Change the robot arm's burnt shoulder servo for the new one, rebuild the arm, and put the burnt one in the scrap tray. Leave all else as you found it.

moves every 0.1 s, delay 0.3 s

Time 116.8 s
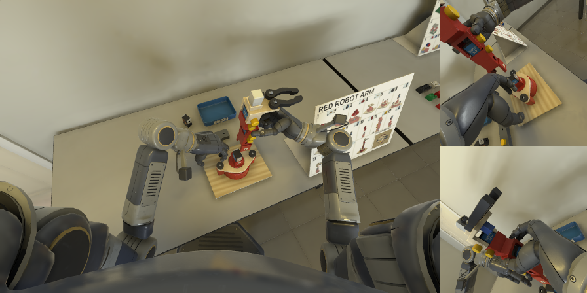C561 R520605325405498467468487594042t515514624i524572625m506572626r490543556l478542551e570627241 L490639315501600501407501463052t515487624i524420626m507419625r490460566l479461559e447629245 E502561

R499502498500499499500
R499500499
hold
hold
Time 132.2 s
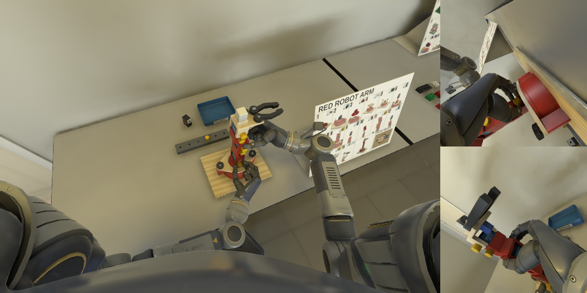C561 R516618326407499462463496593042t516514625i525571625m507571625r490543556l478542551e574626244 L518654317470511595405492471030t515477625i524430626m506432625r490459558l478459553e437628236 E502561

Lr500500502l501501504
Lr500500502
Lr500500502
Lr500500502l500500501
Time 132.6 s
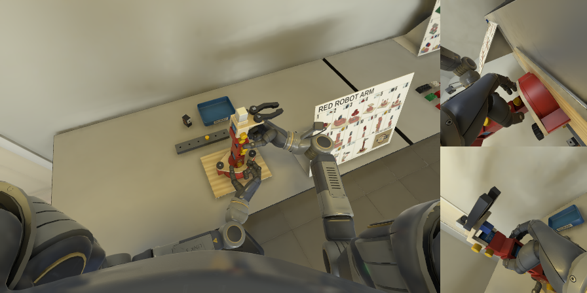C561 R516618326407499463463496593042t516514625i525571625m507571625r490543556l478542551e574626244 L518654317470511595405492471052t515487625i524420626m506420625r490460563l479461559e437628236 E502561

Lr500500502
hold
L501500497
L502500493499499500500
L502499489497499500500
L501497485495499500500
L497494482492498499500
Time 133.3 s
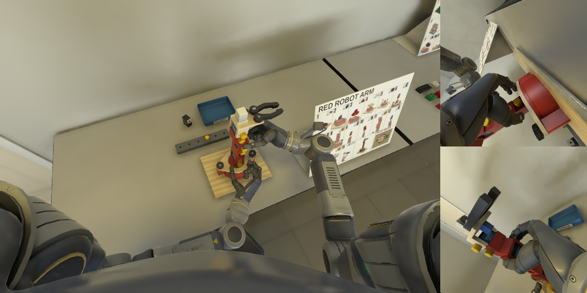C561 R516618326407499463463496593042t516514625i525571625m507571625r490543556l478542551e574626244 L519654315469512594405492470052t515487625i524420626m506420625r490460566l479461560e438628236 E502561

L493491482489497499500
L487489484486496500500
L483486486483495499500
L481485490482495498500
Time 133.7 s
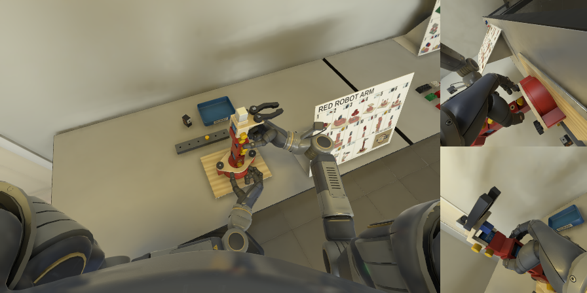C560 R516618326407499462463496593042t516514625i525571625m507571625r490543556l478542551e574626244 L517652307466526590406488468052t515487625i524420626m506420625r490460566l479461560e436627233 E502561

L479486494482495498500
L478487498482495497500
L478488501482496496500
L478489505483496495500
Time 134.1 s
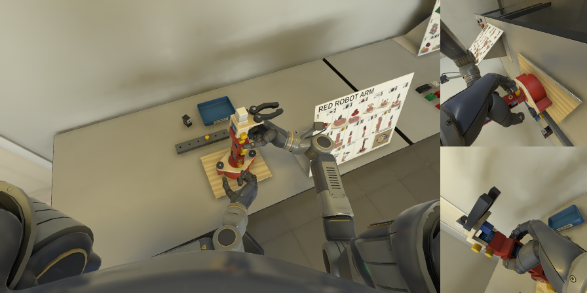C560 R516618326407499462463496593042t516514625i525571625m507571625r490543556l478542551e574626244 L510647303462547579408482466052t515487625i524420626m506420625r490460566l479461560e434625226 E502561

L479491508483496494500
L479493513483496493500
L480495517483496492500
L481498521483497491500
